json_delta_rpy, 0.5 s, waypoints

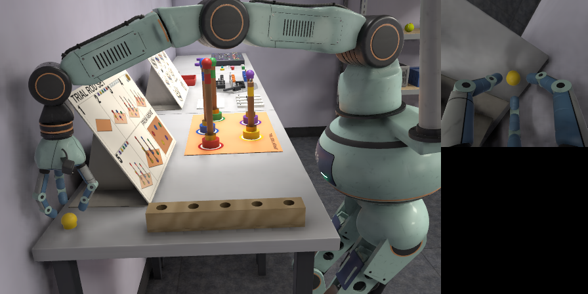R 661 237 51, 6 3 -100, 100 0 6, 48, tips 0 -32 147, 28 16 147, -28 16 147. Base. Camera 331 947 433, 1 -94 -35, -100 1 -4

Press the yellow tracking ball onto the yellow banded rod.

{"arm": {"position": {"x": 0.5, "y": -2.1, "z": -30.2}, "grip": 0.24, "thumb": {"thumb_x": 0.0, "thumb_y": 3.1, "thumb_z": 0.0}, "index": {"index_x": -3.7, "index_y": -2.2, "index_z": -0.4}, "middle": {"middle_x": 3.5, "middle_y": -2.2, "middle_z": -0.4}}, "base": {"forward": 0.0, "left": -0.2, "turn_left": 0.0}}
